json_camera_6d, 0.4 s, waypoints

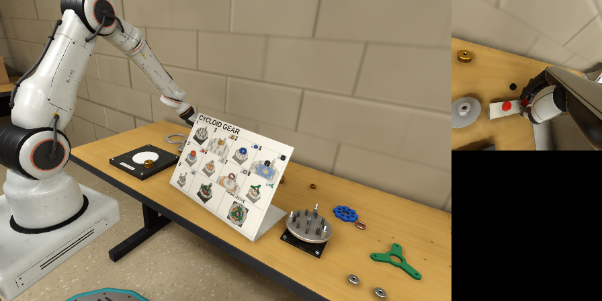R -98 -1 1166, -5 90 43, 95 -9 30, 14, tips 21 49 176, 34 84 178, 9 83 177, -14 57 86, -30 57 77. Base. Camera 565, 5 -90 -43
{"arm": {"position": [-0.098, -0.001, 1.166], "rotation": [-0.306, -0.423, 0.853, 0.951, -0.088, 0.298], "gripper": 0.014, "thumb": [0.021, 0.049, 0.176], "index": [0.034, 0.084, 0.178], "middle": [0.009, 0.083, 0.177], "ring": [-0.014, 0.057, 0.086], "little": [-0.030, 0.057, 0.077]}, "base": [0.000, 0.000, 0.000]}

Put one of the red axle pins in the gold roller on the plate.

{"arm": {"position": [-0.097, -0.038, 1.151], "rotation": [-0.306, -0.424, 0.852, 0.951, -0.088, 0.298], "gripper": 0.000, "thumb": [0.022, 0.055, 0.175], "index": [0.033, 0.080, 0.177], "middle": [0.009, 0.081, 0.176], "ring": [-0.014, 0.059, 0.081], "little": [-0.030, 0.059, 0.073]}, "base": [0.000, 0.000, 0.000]}
